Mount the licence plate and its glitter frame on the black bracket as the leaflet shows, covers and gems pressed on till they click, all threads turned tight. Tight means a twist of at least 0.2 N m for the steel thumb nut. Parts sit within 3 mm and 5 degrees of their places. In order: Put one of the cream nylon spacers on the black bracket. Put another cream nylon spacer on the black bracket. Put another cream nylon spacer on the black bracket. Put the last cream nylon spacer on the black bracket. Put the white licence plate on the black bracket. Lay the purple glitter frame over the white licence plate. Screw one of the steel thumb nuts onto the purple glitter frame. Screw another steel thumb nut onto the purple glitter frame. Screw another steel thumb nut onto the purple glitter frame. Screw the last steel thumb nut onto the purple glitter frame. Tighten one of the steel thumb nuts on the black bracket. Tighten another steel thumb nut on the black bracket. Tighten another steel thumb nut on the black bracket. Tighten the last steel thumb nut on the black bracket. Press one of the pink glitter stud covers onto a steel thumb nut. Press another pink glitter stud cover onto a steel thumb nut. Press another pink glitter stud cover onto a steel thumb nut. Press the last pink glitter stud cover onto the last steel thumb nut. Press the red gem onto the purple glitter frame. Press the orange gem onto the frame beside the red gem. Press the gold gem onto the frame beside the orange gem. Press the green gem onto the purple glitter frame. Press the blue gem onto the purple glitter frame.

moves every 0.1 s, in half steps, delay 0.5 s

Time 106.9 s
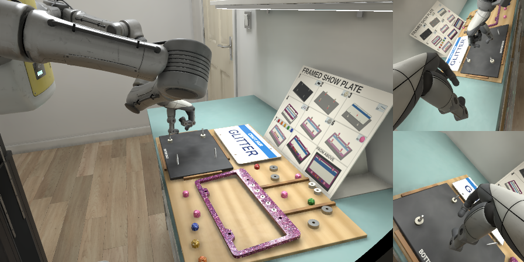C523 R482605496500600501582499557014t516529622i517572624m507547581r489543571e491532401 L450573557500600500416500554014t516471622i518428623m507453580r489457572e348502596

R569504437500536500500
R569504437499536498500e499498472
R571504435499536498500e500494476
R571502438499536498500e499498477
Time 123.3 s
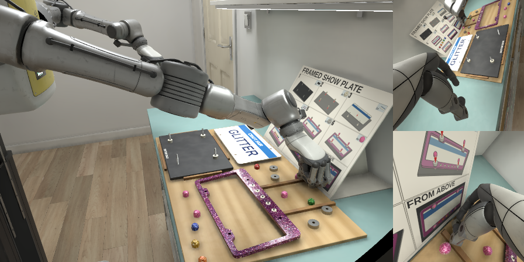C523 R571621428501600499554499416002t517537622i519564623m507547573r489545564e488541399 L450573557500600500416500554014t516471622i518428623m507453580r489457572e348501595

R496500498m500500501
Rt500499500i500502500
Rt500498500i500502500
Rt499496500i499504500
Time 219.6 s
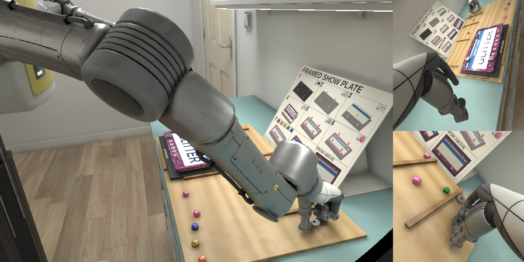C523 R559622389501600501584499554008t517534622i518570623m507547571r489545562e481517338 L451573557500600500416500554018t516473622i517425624m507453580r489457572e350497596

R445486588t500506498
R443490590t500506498
R440490587t500506498
R442490588t500506498e524486551
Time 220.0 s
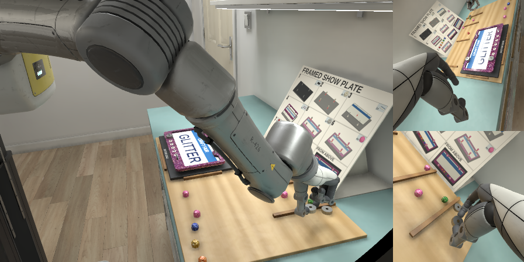C523 R556613394501600501584499554009t517534622i518570623m507548569r489546560e482507337 L451573557500600500416500554018t516473622i517425624m507453580r489457572e350497595

R442492588t499506498
R442490588t499506498
R442490588t499506498e523496565
R443490587t499506498e522494571
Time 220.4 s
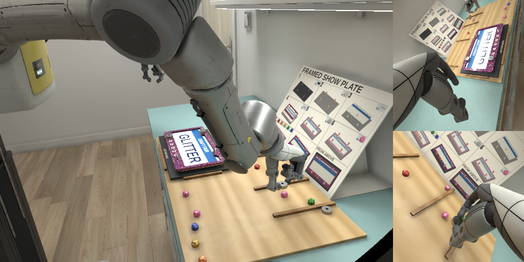C523 R544609413501600500584499554009t517534622i518570623m507549568r489546561e486500344 L451573557499600500416500554018t516473622i517425624m507453580r489457572e350497596

R443490587t499506498e521496575
R443490587t499506498
R442490588t499506499
R443490587t499506499e510506584
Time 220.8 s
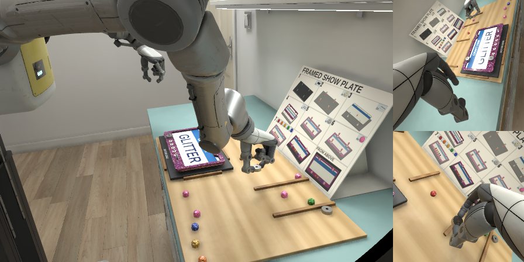C523 R532607432501600501584499554009t517534622i518570623m507549568r489546561e491498355 L451573557500600500416500554018t516473622i517425624m507453580r489457572e350497595

R445492583t499506498e507504587
R455504564t499506498
R470514542t499507498
R486514518t499506498
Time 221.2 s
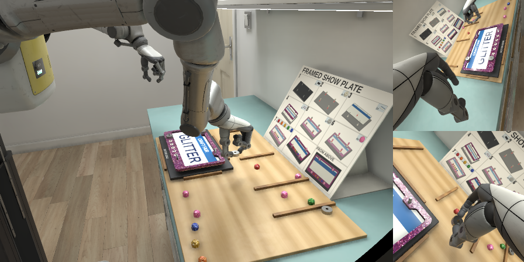C523 R520606452501600501584499554009t517534622i518570623m507549568r489546561e495498370 L451573557499600500416500554018t516473622i517425624m507453580r489457572e350496596

Rt499506498
Rt499506498
Rt499506498
Rt499506498
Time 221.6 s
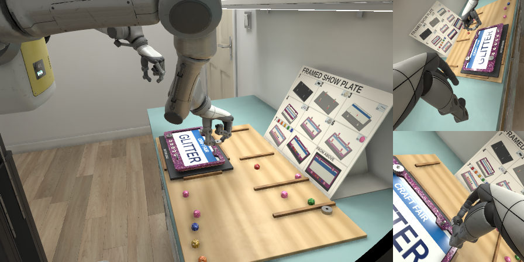C523 R509605469501600500584499554009t517534622i518570623m507549568r489546561e496499386 L451573558500600500416500554018t516473622i517425624m507453580r489457572e350497595

R499502498t499506498
R500508500t499506498
R500510500t499506498
R499510498t499506498
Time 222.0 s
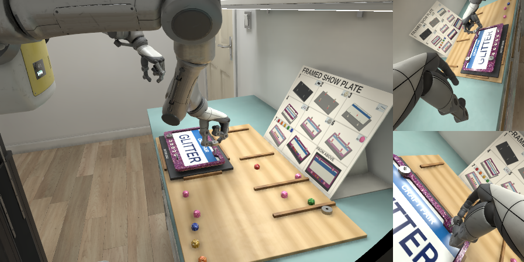C523 R507607471501600500584499554009t517534622i518570623m507549568r489546561e497501388 L451573557500600500416500554018t516473622i517425624m507453580r489457572e350497596

R497508497t499506498
R497506497t499506498
R499506498t499506498
R500506497t499506498
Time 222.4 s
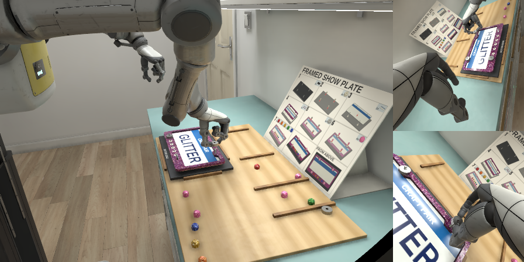C523 R507608472501600500584499554009t517534622i518570623m507549568r489546561e497502389 L451573557500600500416500554018t516473622i517425624m507453580r489457572e350497595

Rt499506498
Rt499506498
Rt499506498
Rt499506498
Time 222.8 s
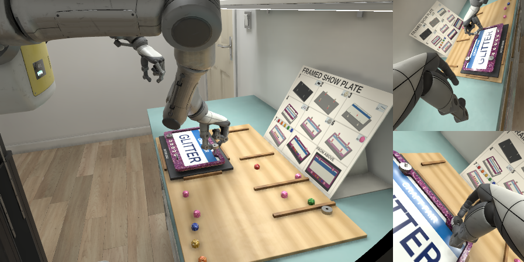C523 R507610472500600500584499554009t517534622i518570623m507549568r489546561e496505389 L451573557500600500416500554018t516473622i517425624m507453580r489457572e350497595

R499500498t499506498
R499504498t499506499
R497508497t499506499
R497508497t499506498
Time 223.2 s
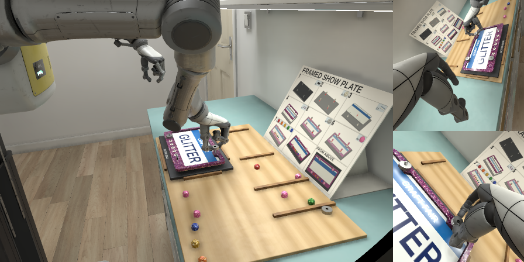C523 R507611472500600500584499554009t517534622i518570623m507549568r489546561e496506389 L451573557500600500416500554018t516473622i517425624m507453580r489457572e350497595

R499506498t499505499i501495499
Rt500502500i501498500e501500513
R497502500t500499500i500500499
R497502500i500500499
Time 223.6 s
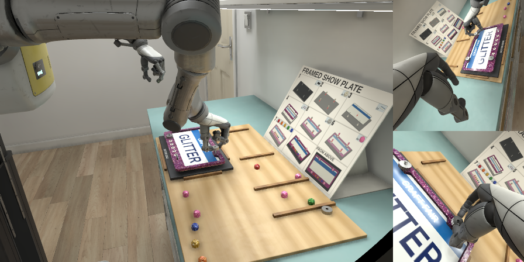C523 R507612472501600500584499554009t517534622i518570623m507549568r489546561e496506389 L451573557500600500416500554018t516473622i517425624m507453580r489457572e350497595

R502504499498500501500t500499500i500501500
R519502494t500499500i500501500
R533500492t500498500i500503500
R522498504t500499499i499502500
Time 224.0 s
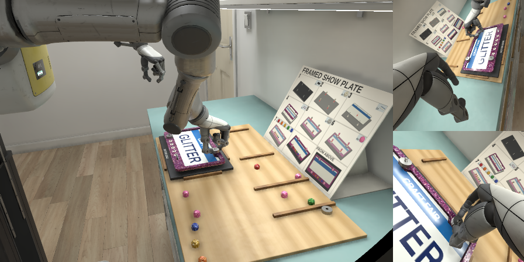C523 R507614472501600500584499554010t517534622i518570624m507549568r489546561e496507389 L451573557500600500416500554018t516473622i517425624m507453580r489457572e350497595

R501498523t501503499i499500500
R488498535i500499500
R479496537t502510498e498502537
R465496509t502514498e499500517
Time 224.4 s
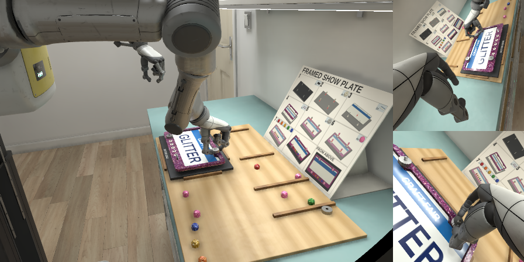C523 R509614472500600500584500554014t516530623i518571623m507549568r489546561e496507390 L451573557500600500416500554018t516473622i517425624m507453580r489457572e350497595

R453498477t503514497e501500489
R469500458t501504499m500499502r500499502
R496498459t500497500m500499506r500498505
R511498458t499494501i500499500m500499507r500499506
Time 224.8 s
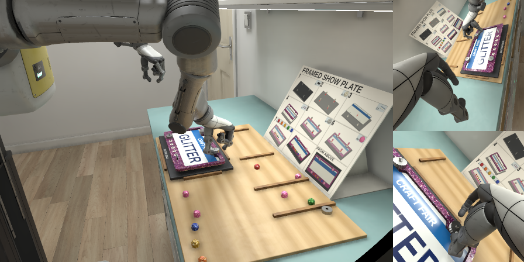C523 R510615474500600500584500554025t515520623i518573623m507549568r489546561e496508392 L451573557500600500416500554018t516473622i517425624m507453580r489457572e350497595

R520502459m500500506r500499505
R534502484i499489498m500500503
R544500517t500499501i500489498e501498528
R529498536i500495499e500496543
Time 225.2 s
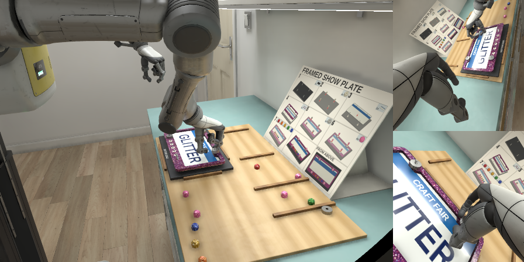C523 R503614473500600500584500554011t517534621i518574623m507548568r489546561e496508391 L451573558500600500416500554018t516473622i517425624m507453580r489457572e350497596

R502496538i500501500m500500502r500500502
R488496537
R479498534t502508499m500500502
R466498506t502512498
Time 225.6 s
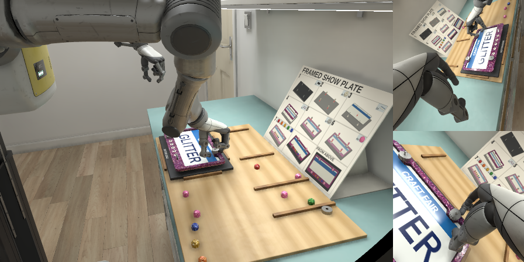C523 R508614468500600500584500554016t516529622i517575624m507547576r489544567e496508386 L451573557500600500416500554018t516473622i517425624m507453580r489457572e350497596

R452498476t502511498e501502489
R469498461t501504499r500499501
R495498461t500499500m500500501
R511500458t500497501
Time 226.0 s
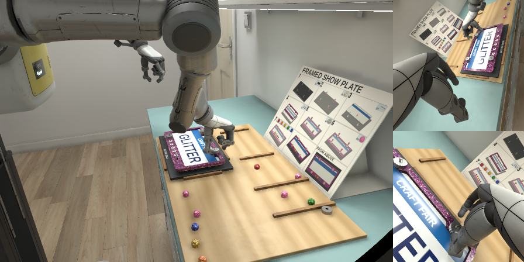C523 R510614475499600500584501554025t514519623i518572623m507547577r489544569e496507393 L451573557500600500416500554018t516473622i517425624m507453580r489457572e350497595

R518502457
R534502484i500489497e500496497
R544500517i501489498e501494531
R529498536i500496499
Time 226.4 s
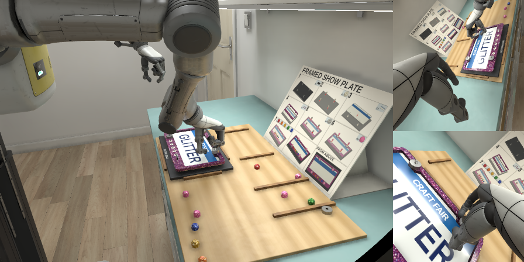C523 R503614473500600500584500554013t517531622i518574624m507547578r489544570e496508391 L451573558500600500416500554018t516473622i517425624m507453580r489457572e350497596

R500498540i500501501m500500501r500500501
R485496537
R479498534t502508499
R466498506t502511498
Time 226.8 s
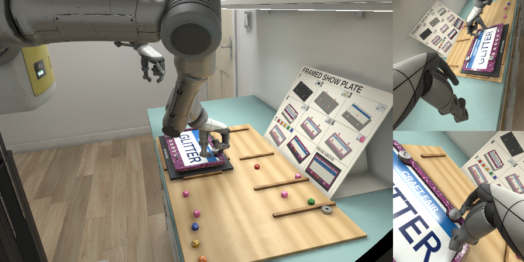C523 R508614468500600500584500554016t516528622i517575624m507547579r489543571e496507386 L451573557500600500416500554018t516473622i517425624m507453580r489457572e350497596

R454498474t502511498e501502489
R469498458t501503499
R496498459t500499500
R511500458i499499499
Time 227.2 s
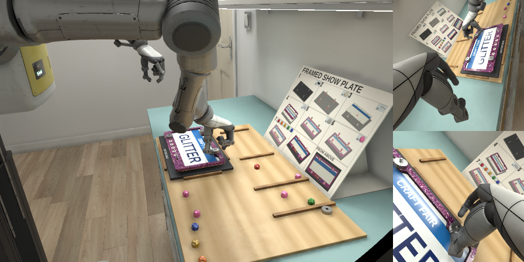C523 R510614475499600500584501554024t514519624i518572624m507547580r489543571e496507393 L451573557500600500416500554018t516473622i517425624m507453580r489457572e350497595

R518502460i499494498
R532502485t500499500i500489497
R546500519i501489497e500494524
R529498536i500495499e500496543
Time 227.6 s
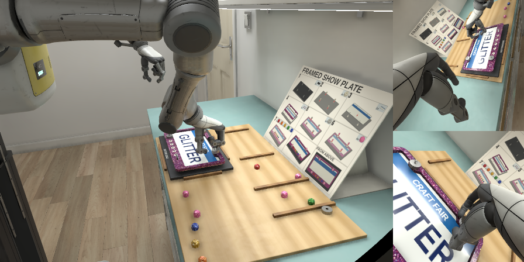C523 R503614473500600500584500554014t516531622i518574624m507547580r489543571e496507391 L451573558500600500416500554018t516473622i517425624m507453580r489457572e350497596

R502498538i500500501
R485498537i499502501
R481496533
R466498506t502512499
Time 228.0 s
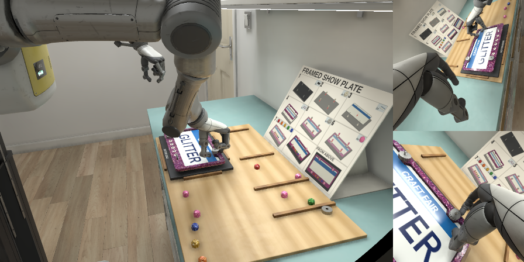C523 R508614468500600500584500554016t516529622i517575624m507547580r489543571e496507386 L451573557500600500416500554018t516473622i517425624m507453580r489457572e350497596

R452498476t502511499i500501500e501502489
R467500460t501504500
R496498459t500499500
R511500458t500497500
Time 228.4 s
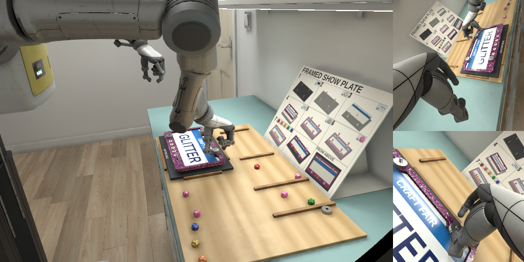C523 R510614475500600500584501554024t514519623i518572623m507547580r489543571e496507393 L451573557500600500416500554018t516473622i517425624m507453580r489457572e350497595

R520502459i499493498
R535502485i500488497e500494497
R546500519i501488497e501494531
R527498537i500496499
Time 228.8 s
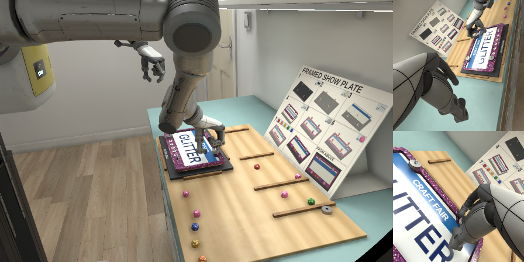C523 R503614473500600500584500554014t516531622i518575624m507547580r489543571e496507392 L451573558500600500416500554018t516473622i517425624m507453580r489457572e350497596

R499498538i500501501
R486496536i499503501
R481496533t501508500
R466498506t502512499
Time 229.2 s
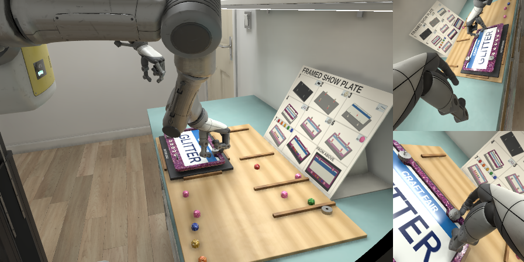C523 R508614468500600500584500554016t516528622i517574623m507547580r489543571e496507386 L451573557500600500416500554018t516473622i517425624m507453580r489457572e350497596

R452500476t502511498e501502489
R467500460t501503499
R496498459t500499500
R513500457t500497501
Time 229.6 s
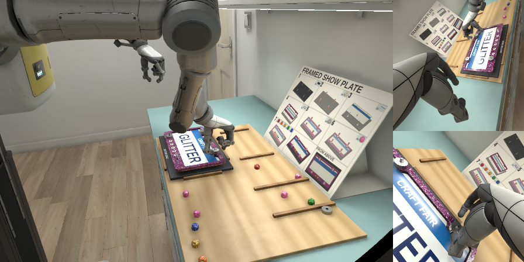C523 R510614475500600500584501554024t514519623i518572623m507547580r489543571e496507393 L451573557500600500416500554018t516473622i517425624m507453580r489457572e350497595

R520502459i499493499
R532500485i501488498e500492497
R546500519i501489498
R529498536i500496499
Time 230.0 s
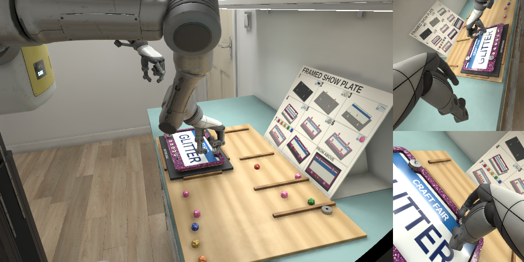C523 R503614473500600500584500554014t516531622i518575624m507547580r489543571e496507392 L451573558500600500416500554018t516473622i517425624m507453580r489457572e350497596

R502498538i500501500
R485498537
R484498533t502508499i500502501e498504534
R484498500t502512498i500501500e500498506
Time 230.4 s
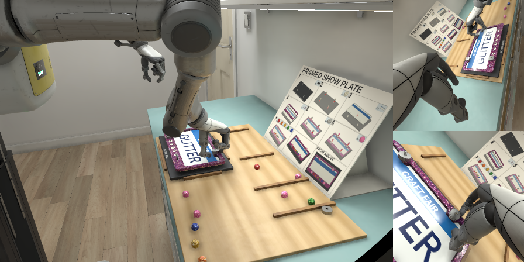C523 R508614468500600500584500554017t516528622i517574624m507547580r489543571e496506387 L451573557500600500416500554018t516473622i517425624m507453580r489457572e350497596

R485498468t502512498e501498477
R491498465t502509498
hold
hold
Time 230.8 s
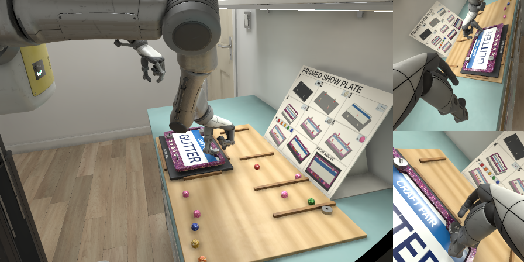C523 R510614475499600500584501554025t514519624i518572623m507547580r489543571e496507393 L451573557500600500416500554018t516473622i517425624m507453580r489457572e350497595

Rt500501499
R502498499t500499500
R519498491
R535498488t500498500
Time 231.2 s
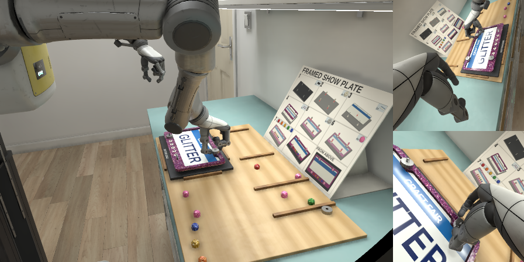C523 R507614473500600500584500554013t516531622i518573623m507547580r489543571e496507392 L451573558500600500416500554018t516473622i517425624m507453580r489457572e350497596

R525498502
R501498523
R486498536t501504500e499504541
R479498537t502508500e498502537
